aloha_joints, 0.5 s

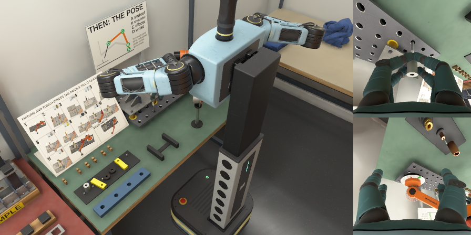R joints 97 144 -110 135 97 -62 -140, 252 -420 1040, 40 29 -87, -58 81 0, 112, tips 19 -66 131, 19 66 131, -19 66 131, -19 -66 131. L joints 75 35 -102 133 52 -98 48, 336 108 993, 30 18 -94, -60 80 -3, 0, tips 19 7 126, 19 -3 125, -19 -15 130, -19 16 130. Torso joints 823. Base. Camera -520 880 1987, 48 -52 -70, -74 -68 -1
[1.304, 0.611, -1.778, 2.330, 0.900, -1.709, 0.840, 0.00, 0.019, 0.007, 0.126, 0.019, -0.003, 0.125, -0.019, -0.015, 0.130, -0.019, 0.016, 0.130, 1.690, 2.520, -1.916, 2.362, 1.697, -1.081, -2.440, 1.00, 0.019, -0.066, 0.131, 0.019, 0.066, 0.131, -0.019, 0.066, 0.131, -0.019, -0.066, 0.131, 0.823, 0.000, 0.000, 0.000]

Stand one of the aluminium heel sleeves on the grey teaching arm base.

[1.294, 0.562, -1.804, 2.295, 0.872, -1.736, 0.852, 0.00, 0.019, -0.005, 0.120, 0.019, 0.016, 0.113, -0.019, 0.020, 0.109, -0.019, -0.018, 0.108, 1.691, 2.519, -1.917, 2.360, 1.699, -1.082, -2.442, 1.00, 0.019, -0.066, 0.131, 0.019, 0.066, 0.131, -0.019, 0.066, 0.131, -0.019, -0.066, 0.131, 0.823, 0.000, 0.000, 0.000]
